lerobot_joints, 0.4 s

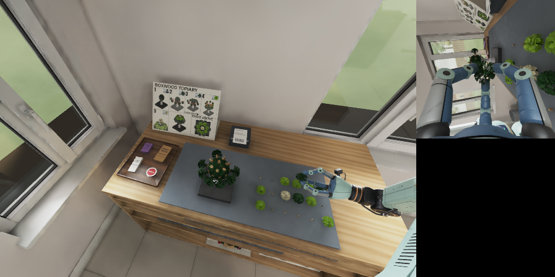R joints 35 63 90 67 90 53, 484 -71 937, 23 95 -19, -56 -3 -83, 30, tips 0 -24 147, 19 11 146, -20 11 146. Torso joints 323. Base. Head 15 48. Camera 44 230 1573, 65 17 -74, 26 -97 0
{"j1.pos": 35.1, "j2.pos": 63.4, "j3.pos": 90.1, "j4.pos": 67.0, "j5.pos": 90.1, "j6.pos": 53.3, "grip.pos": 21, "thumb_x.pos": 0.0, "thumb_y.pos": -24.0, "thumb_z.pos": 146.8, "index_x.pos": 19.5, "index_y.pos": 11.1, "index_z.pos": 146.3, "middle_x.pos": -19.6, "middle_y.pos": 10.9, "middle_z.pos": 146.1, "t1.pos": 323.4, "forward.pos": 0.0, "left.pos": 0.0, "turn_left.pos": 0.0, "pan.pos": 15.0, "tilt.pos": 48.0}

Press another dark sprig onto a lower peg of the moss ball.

{"j1.pos": 29.0, "j2.pos": 61.5, "j3.pos": 97.9, "j4.pos": 76.6, "j5.pos": 88.9, "j6.pos": 64.3, "grip.pos": 11, "thumb_x.pos": 0.0, "thumb_y.pos": -16.0, "thumb_z.pos": 143.8, "index_x.pos": 14.4, "index_y.pos": 4.3, "index_z.pos": 144.2, "middle_x.pos": -13.7, "middle_y.pos": 5.2, "middle_z.pos": 143.3, "t1.pos": 323.4, "forward.pos": -0.1, "left.pos": -0.1, "turn_left.pos": 0.0, "pan.pos": 14.9, "tilt.pos": 48.0}
